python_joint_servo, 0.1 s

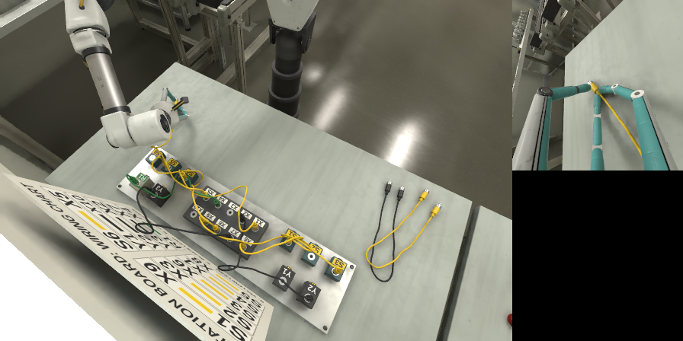R joints 87 32 -122 78 -76 107 -170, 367 -274 15, -65 -44 -62, 51 34 -79, 14, tips 0 -22 199, 8 3 200, -8 4 200. Torso joints 395. Base. Camera 772 259 688, -40 -22 -89, -45 89 -2
arm.servo_j([1.525, 0.553, -2.136, 1.354, -1.330, 1.868, -2.966])
arm.gripper.move(0.014)
arm.move_thumb(0.000, -0.022, 0.199)
arm.move_index(0.008, 0.003, 0.200)
arm.move_middle(-0.008, 0.004, 0.200)
torso.move(0.395)
base.move(0.000, 0.000, 0.000)

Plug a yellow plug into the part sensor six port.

arm.servo_j([1.575, 0.590, -2.130, 1.413, -1.320, 1.849, -2.931])
arm.gripper.move(0.000)
arm.move_thumb(0.000, -0.021, 0.199)
arm.move_index(0.002, 0.002, 0.198)
arm.move_middle(-0.002, 0.003, 0.198)
